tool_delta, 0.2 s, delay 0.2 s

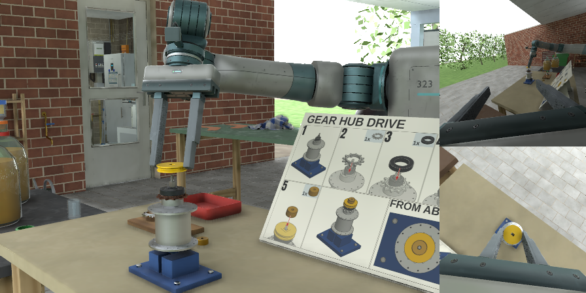R -83 130 858, -11 94 -32, -95 0 33, 51. L 550 31 535, -97 10 20, 20 -4 98, 128. Base. Camera 333, 0 12 99, 100 1 0

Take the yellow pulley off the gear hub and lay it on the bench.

R500505497500500501490 L500500500 B500500500
